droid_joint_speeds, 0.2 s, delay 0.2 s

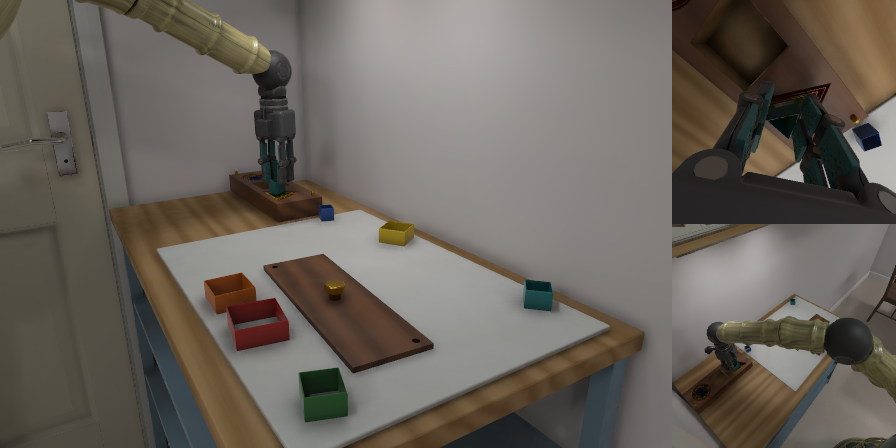R joints 134 -4 -16 74 16 -64 -15, 896 -310 88, 0 0 -100, -2 -100 0, 32. Torso joints 455. Base. Camera -43 -1012 358, 82 48 -32, 50 -87 -2

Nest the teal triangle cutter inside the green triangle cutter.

[-0.03, 0.00, 0.01, 0.03, 0.00, 0.07, 0.00, 0.76, 0.000, 0.000, 0.000, 0.00]
